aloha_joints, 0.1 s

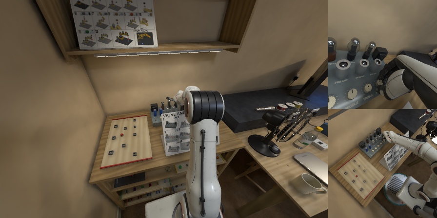R joints 16 28 95 -50 33 57, 721 -237 903, 4 0 -100, 66 -75 3, 13, tips 21 49 177, 34 87 178, 8 80 177, -15 61 79, -31 60 72. Torso joints 465. Base. Camera 26 132 1545, 77 -21 -61, -27 -96 0
[0.271, 0.482, 1.664, -0.867, 0.581, 0.992, 0.10, 0.021, 0.049, 0.177, 0.034, 0.087, 0.178, 0.008, 0.080, 0.177, -0.015, 0.061, 0.079, -0.031, 0.060, 0.072, 0.465, 0.000, 0.000, 0.000]

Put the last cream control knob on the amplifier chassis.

[0.273, 0.483, 1.665, -0.871, 0.577, 0.998, 0.00, 0.025, 0.069, 0.171, 0.031, 0.071, 0.173, 0.008, 0.077, 0.176, -0.015, 0.062, 0.079, -0.031, 0.060, 0.072, 0.465, 0.000, 0.000, 0.000]
